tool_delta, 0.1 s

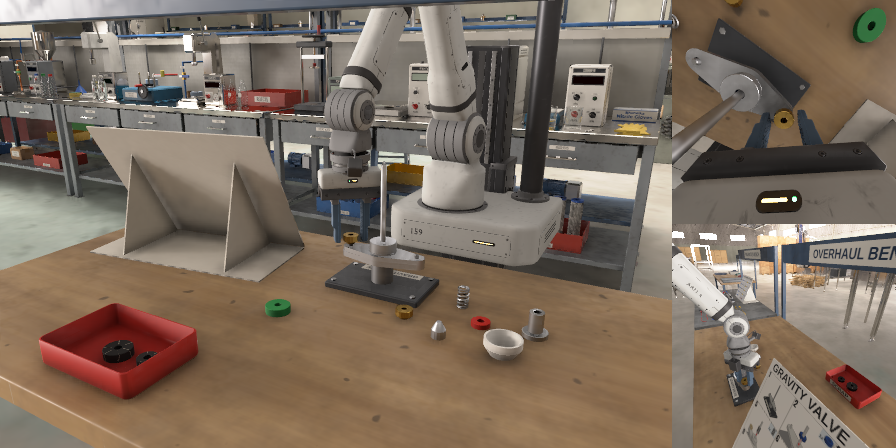R 23 331 944, 0 100 0, -99 0 -15, 38. Base. Camera 420, 0 31 95, 100 1 0

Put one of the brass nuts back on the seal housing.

R500500500500500500503 B500500500
